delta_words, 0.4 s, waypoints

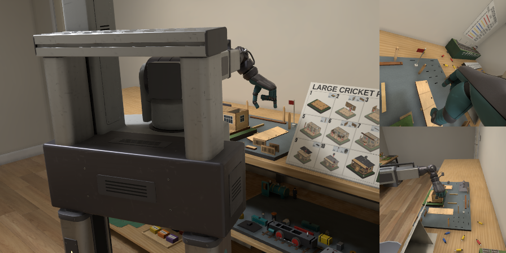R 292 408 1711, 0 100 1, 99 0 -17, 33, tips 15 11 122, 15 83 123, 6 36 87, -8 32 78, -18 32 70. Base. Camera 550, -1 27 96, 100 5 0

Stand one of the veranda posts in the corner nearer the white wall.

R right 77 down 5 near 32 cw 17 close 14t500510500i499490500m501500500r500500499l500500501 B500500500
